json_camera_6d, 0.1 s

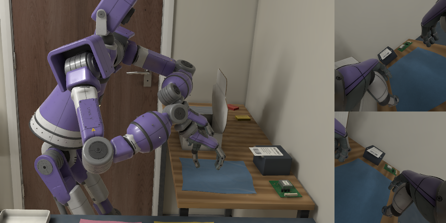R 138 183 1473, 4 94 34, 100 -4 -2, 51, tips 15 16 124, 21 81 126, 4 82 125, -12 82 122. L 121 120 1647, 5 94 34, -100 4 2, 52, tips 15 -14 124, 21 -80 125, 4 -81 126, -12 -81 122. Base. Camera 748, 6 -94 -33
{"right": {"position": [0.138, 0.183, 1.473], "rotation": [0.003, -0.337, 0.942, 0.999, -0.041, -0.018], "gripper": 0.051, "thumb": [0.015, 0.016, 0.124], "index": [0.021, 0.081, 0.126], "middle": [0.004, 0.082, 0.125], "ring": [-0.012, 0.082, 0.122]}, "left": {"position": [0.121, 0.120, 1.647], "rotation": [-0.006, 0.338, -0.941, -0.999, 0.042, 0.021], "gripper": 0.052, "thumb": [0.015, -0.014, 0.124], "index": [0.021, -0.080, 0.125], "middle": [0.004, -0.081, 0.126], "ring": [-0.012, -0.081, 0.122]}, "base": [0.000, 0.000, 0.000]}

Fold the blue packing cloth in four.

{"right": {"position": [0.120, 0.211, 1.487], "rotation": [0.002, -0.330, 0.944, 1.000, 0.001, -0.002], "gripper": 0.048, "thumb": [0.015, 0.016, 0.124], "index": [0.021, 0.080, 0.126], "middle": [0.004, 0.082, 0.125], "ring": [-0.012, 0.082, 0.122]}, "left": {"position": [0.110, 0.150, 1.658], "rotation": [-0.004, 0.335, -0.942, -1.000, 0.000, 0.004], "gripper": 0.052, "thumb": [0.015, -0.013, 0.124], "index": [0.021, -0.080, 0.125], "middle": [0.004, -0.081, 0.126], "ring": [-0.012, -0.081, 0.122]}, "base": [0.000, 0.000, 0.000]}
